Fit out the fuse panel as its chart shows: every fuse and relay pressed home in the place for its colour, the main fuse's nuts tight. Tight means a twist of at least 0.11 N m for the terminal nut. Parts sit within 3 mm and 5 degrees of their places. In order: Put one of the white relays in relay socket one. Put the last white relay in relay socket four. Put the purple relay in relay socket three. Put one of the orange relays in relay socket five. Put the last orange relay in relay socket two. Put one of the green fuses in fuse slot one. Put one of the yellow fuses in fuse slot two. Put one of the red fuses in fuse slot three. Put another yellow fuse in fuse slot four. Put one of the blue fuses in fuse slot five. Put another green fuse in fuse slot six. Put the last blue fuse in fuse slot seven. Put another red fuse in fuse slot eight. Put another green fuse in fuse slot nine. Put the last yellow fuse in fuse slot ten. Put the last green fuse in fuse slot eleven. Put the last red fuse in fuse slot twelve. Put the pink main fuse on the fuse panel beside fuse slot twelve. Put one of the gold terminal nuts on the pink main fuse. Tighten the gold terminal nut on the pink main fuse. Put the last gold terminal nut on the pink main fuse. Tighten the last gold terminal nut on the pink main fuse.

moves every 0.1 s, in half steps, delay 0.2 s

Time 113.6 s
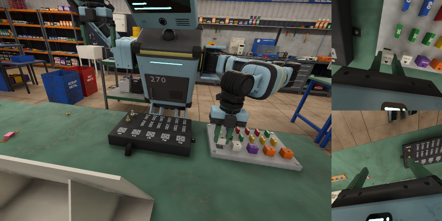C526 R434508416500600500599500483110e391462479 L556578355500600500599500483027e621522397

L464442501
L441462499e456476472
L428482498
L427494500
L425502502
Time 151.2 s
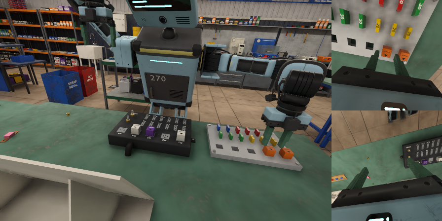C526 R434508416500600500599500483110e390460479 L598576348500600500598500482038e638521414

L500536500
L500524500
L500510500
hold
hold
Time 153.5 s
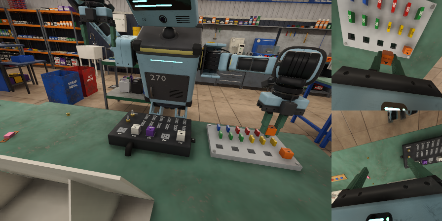C526 R434508416500600500599500483110e390460479 L588562349500600500598500482027e634518410

L409502514e460492461
L407502512
L408500510
L408500510
L409502512
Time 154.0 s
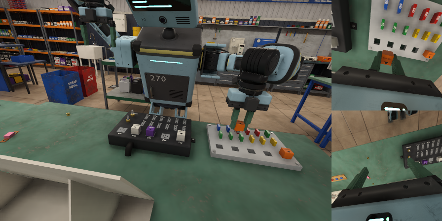C526 R434508416500600500599500483110e390460479 L564562353500600500598500483027e624516400

L409502512
L411502513e436490465
L409500514
L410498511
L410500511
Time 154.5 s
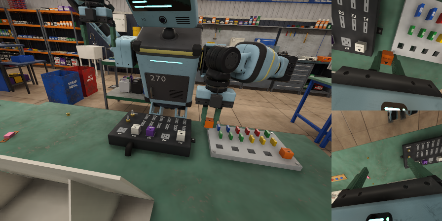C526 R434508416500600500599500483110e390460479 L539562356500600500598500483027e608515389

L410498511
L409498512
L408498510
L408500510
L410502511e417494492
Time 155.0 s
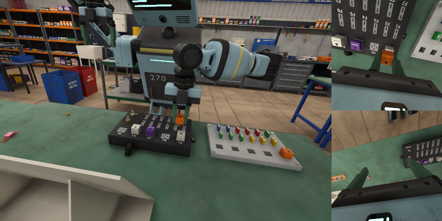C526 R434508416500600500599500483110e390460479 L515562359500600500598500483027e588514382

L409504514
L409502514
L409498514
L409500516
L407502514
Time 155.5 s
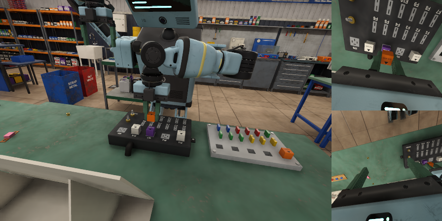C526 R434508416500600500599500483110e391461479 L490562362501600500598500483027e564514381

L413506513
L434520509
L458532504
L480534500
L492528500
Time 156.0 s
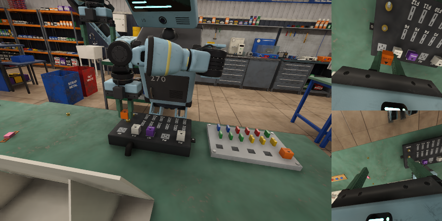C526 R434508416500600500599500483110e391461479 L467564366501600500598500483027e542514385

L498516500
hold
hold
hold
hold
L500502498
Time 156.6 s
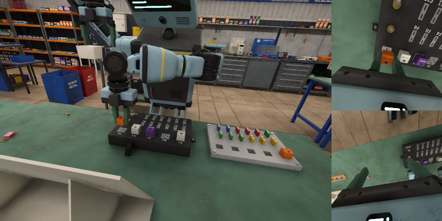C526 R434508416500600500599500483110e390461479 L465570366500600500598500483027e539518386

L498506498
L496510501
L496510501
L498510500
L500510500
L502512500
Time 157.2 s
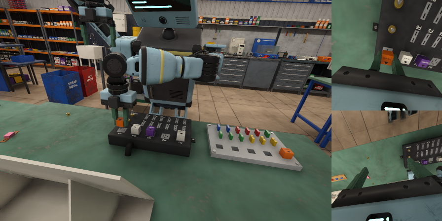C526 R434508416500600500599500483110e390461479 L464572366500600500598500482027e538519386

L502512500
L500512500
L500510500
L500512500
L498514502
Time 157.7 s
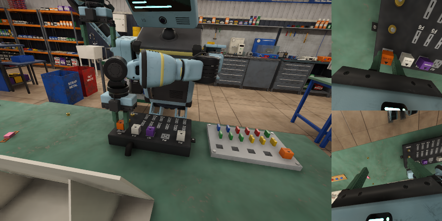C526 R434508416500600500599500483110e390461479 L464575366500600500598500483027e538520386

L498516502
L498518502
L498520502
L498524502
L498524502
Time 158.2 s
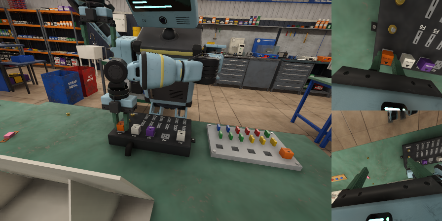C526 R434508416500600500599500483110e390461479 L464576366500600499598500483027e538521386

hold
hold
L498512502
L498506502
L498504502
hold
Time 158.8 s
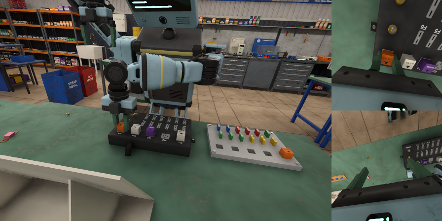C526 R434508416500600500599500483110e390461479 L464577366500600500598500483027e538522386

hold
hold
hold
L498498502
L498494502
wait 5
L500500500
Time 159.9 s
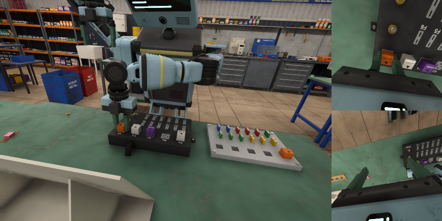C526 R434508416500600500599500483110e390461479 L464577366500600500598500483027e539521386

hold
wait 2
L500500502500500500515
L500500500500500500511
L500500500
hold
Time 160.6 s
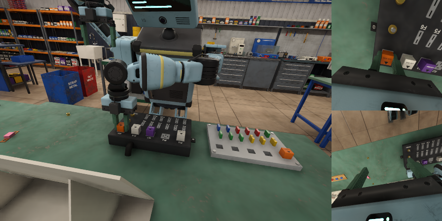C526 R434508416500600500599500483110e390461479 L464577366500600500598500483035e539521386

hold
hold
L500484500
L502466500
L512452500
L530452498500500500504
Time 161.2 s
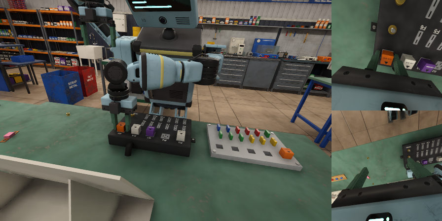C526 R434508416500600500599500483110e390461479 L464576366500600500598500483038e538521386

L556466493
L579482489
L591494486
L595498488
L594502490
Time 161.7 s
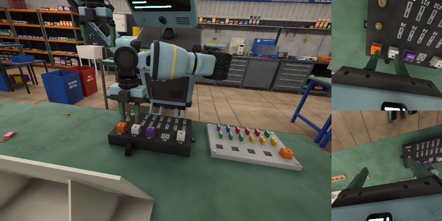C526 R434508416500600500599500483110e390461479 L475566364500600499598500482042e550516383

L596502490
L596500490
L596500490
L593502488
L593502488
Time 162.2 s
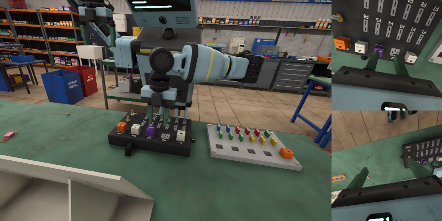C526 R434508416500600500599500483110e390461479 L501566361500600499598500482042e576517380

L593500488e581496521
L593498488
L593496488
L593498488
L591498486
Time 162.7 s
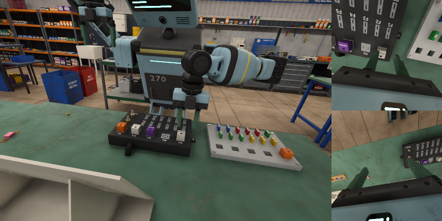C526 R434508416500600500599500483110e390460479 L526566358500600499598500483042e598517385

L589498485
L591500484
L595500486
L597502487e557498544
L594502490
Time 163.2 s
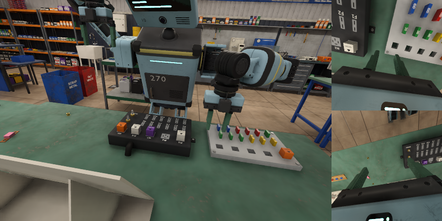C526 R434508416500600500599500483110e390461479 L551566354500600500598500482042e617518394

L594502490
L596502490
L597500487
L595500488
L595500486
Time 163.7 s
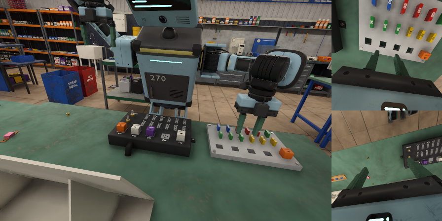C526 R434508416500600500599500483110e390460479 L577566351500600500598500482042e631519406

L595500486
L593502488
L590506491
L566520491
L537536493
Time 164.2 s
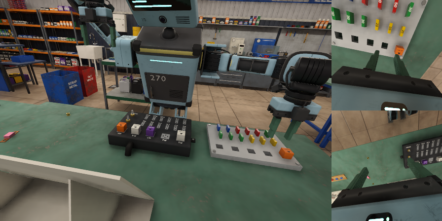C526 R434508416500600500599500483110e390460479 L602566348500600500598500482042e638520415

L515540495
L506532499
L500516500
hold
hold
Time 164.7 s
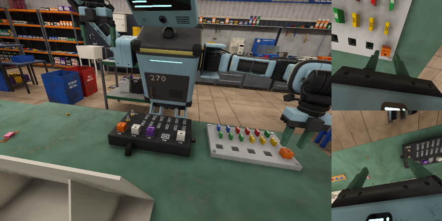C526 R434508416500600500599500483110e390460479 L612574346500600500598500483042e640523418

hold
L495510497500500500496
L493522497
L495534497e497502494
L498540498
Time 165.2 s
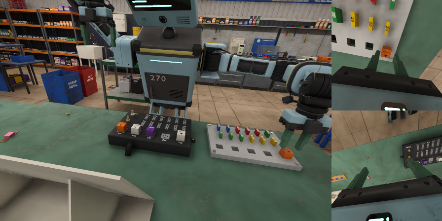C526 R434508416500600500599500483110e390460479 L612576346500600500598500483038e640523418

L498534498
L500522500
L500510500
hold
hold
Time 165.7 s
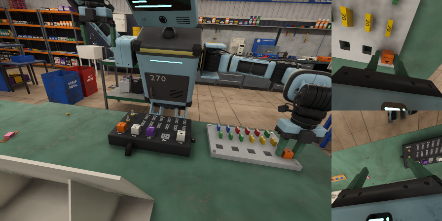C526 R434508416500600500599500483110e390460479 L611584345500600500598500483038e639524417

hold
L500500500500500500462
hold
hold
hold
hold
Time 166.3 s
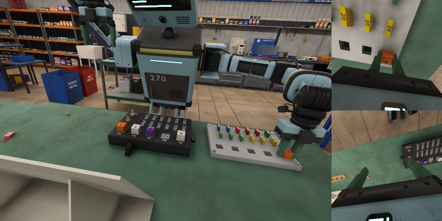C526 R434508416500600500599500483110e390460479 L611584345500600500598500483027e639524417

hold
L500486500
L500470502
L500452502
L498440502
L490428502
L478424502
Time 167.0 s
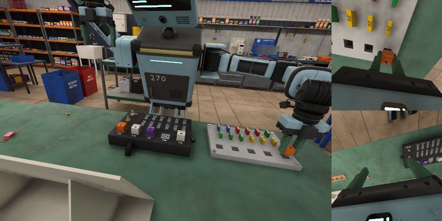C526 R434508416500600500599500483110e390460479 L611578346500600500598500483027e640523417

L451444508
L423472513e486486478
L410492511
L408498508
L408500508
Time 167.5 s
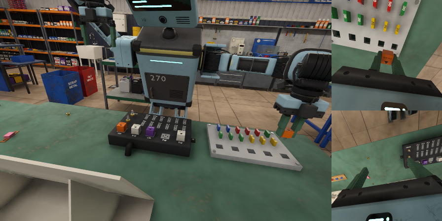C526 R434508416500600500599500483110e390461479 L601563347500600500598500483027e638519414

L406502510
L406500510
L404500510e457490459
L406500510
L410502509
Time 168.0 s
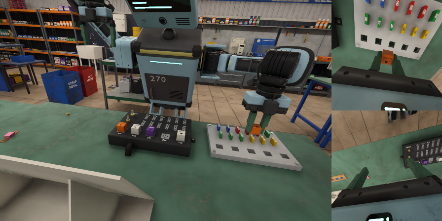C526 R434508416500600500599500483110e391461479 L576563350500600500598500483027e629518405

L410504511
L409496512
L410498511
L410500511e440490465
L410500511
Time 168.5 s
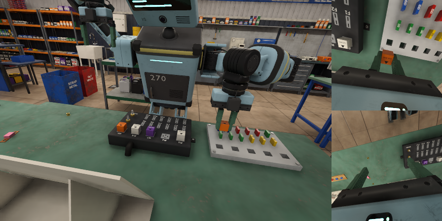C526 R434508416500600500599500483110e390460479 L551563353500600500598500483027e616517394

L409498512
L409494512
L409500512
L410502509
L414506508
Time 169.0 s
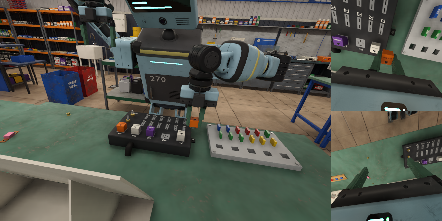C526 R434508416500600500599500483110e391461479 L527563356500600500598500483027e598515385

L432516507
L456528504
L478532502
L493526503
L498516502
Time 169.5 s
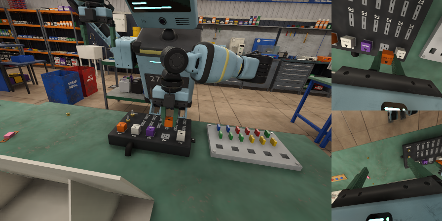C526 R434508416500600500599500483110e391461479 L507566358501600500598500483027e580517381

hold
hold
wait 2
L500502500
L496506499
L494510499
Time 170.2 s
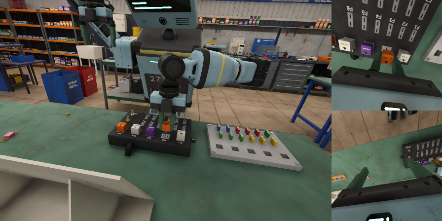C526 R434508416500600500599500483110e391461479 L506570359500600500598500483027e580519381

L496510499
L500512498
L500514500e500500500
L500514500
L500510500
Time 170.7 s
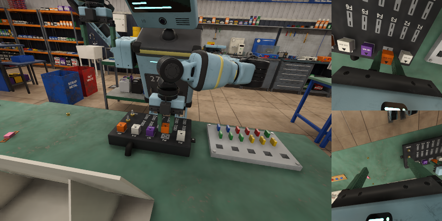C526 R434508416500600500599500483110e391461479 L505572358500600500598500483027e579520380

L500512500
L500512500
L500514500
L498516502
L498516502
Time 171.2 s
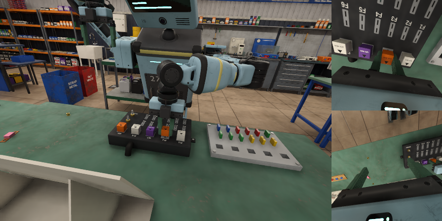C526 R434508416500600500599500483110e391461479 L505575358500600500598500483027e579521380

L498518502
L498522502
L498526502
L498526502
L499528504
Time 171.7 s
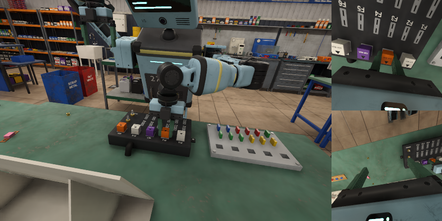C526 R434508416500600500599500483110e391461479 L505577358500600499598500483027e579522380

L499532504
L498502500
hold
hold
hold
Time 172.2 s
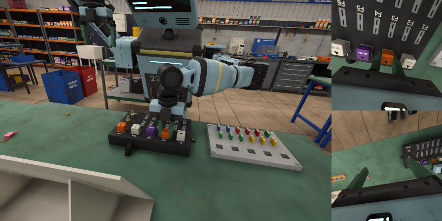C526 R434508416500600500599500483110e391461479 L505577358500600500598500483027e579522380

hold
hold
L498498502
L498494502
hold
hold
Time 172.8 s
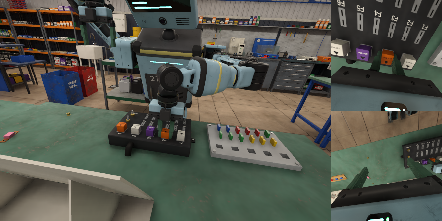C526 R434508416500600500599500483110e391461479 L505577358500600500598500483027e579522380

hold
hold
hold
L500500500
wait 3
L500500502500500500515
L500500502500500500511
L500500500
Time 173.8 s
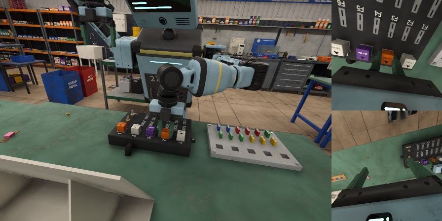C526 R434508416500600500599500483110e391461479 L505577358500600500598500483027e579522380

hold
hold
hold
L498482502
L501464504
L515454505
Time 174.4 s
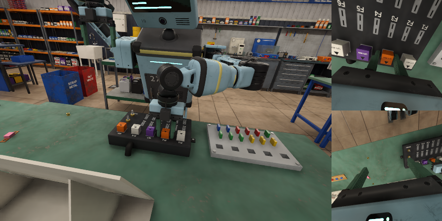C526 R434508416500600500599500483110e391461479 L505577358500600500598500483038e579522380

L534458508500500500486
L562470513
L583488517
L593496519
L593500519
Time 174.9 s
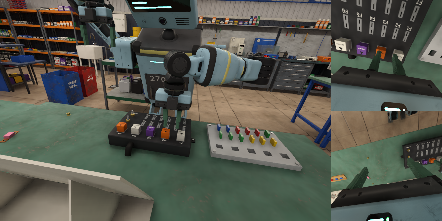C526 R434508416500600500599500483110e391461479 L512567360500600499598500482024e587517382

L593500519
L592500521e583498541
L592500525
L592500525
L592500523
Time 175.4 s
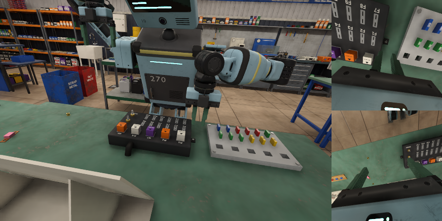C526 R434508416500600500599500483110e390461479 L538567365500600499598500483024e610518390

L587506518
L566524514
L538540509
L517540503
L506532501
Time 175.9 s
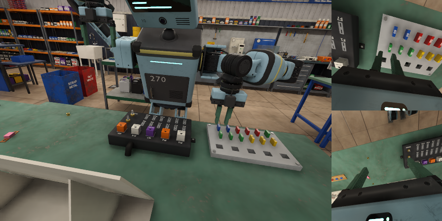C526 R434508416500600500599500483110e390461479 L560569371500600499598500483024e629521405

L502518500
hold
hold
hold
L498506500500500500496
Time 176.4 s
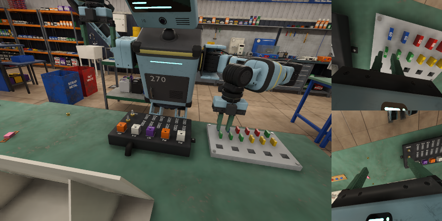C526 R434508416500600500599500483110e391461479 L563576371500600500598500483024e631523406

L496514501
L496526501e497502496
L496532501
L498526500
L500516498
hold
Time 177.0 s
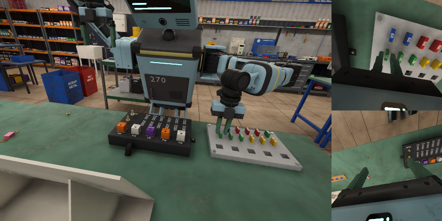C526 R434508416500600500599500483110e391462479 L562581371500600500598500483020e631524406

L500502500
hold
hold
L500500500500500500480
hold
hold
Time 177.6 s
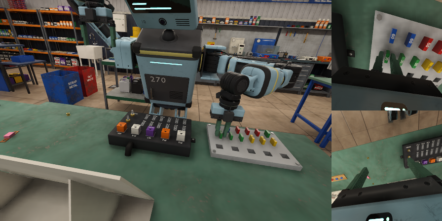C526 R434508416500600500599500483110e391462479 L562583371500600500598500483020e631525406

hold
hold
hold
L500488500
L500472500
L498454500
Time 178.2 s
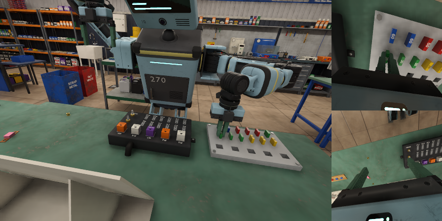C526 R434508416500600500599500483110e391462479 L562583371500600500598500483008e631525406

L496444499
L485434499
L472434501
L445456500
L423482501e440482451
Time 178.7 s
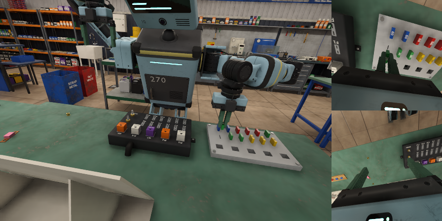C526 R434508416500600500599500483110e391462479 L561570371500600499598500483008e630521405

L411496501
L411500501
L413504503
L415500502e427490461
L427506502
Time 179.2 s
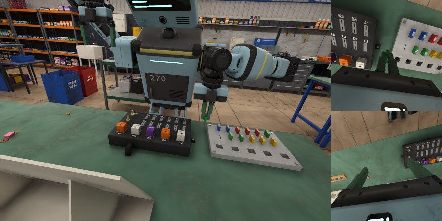C526 R434508416500600500599500483110e390460479 L541565371501600500598499483008e614517393

L445514500
L469522500
L489524498
L500516498
hold
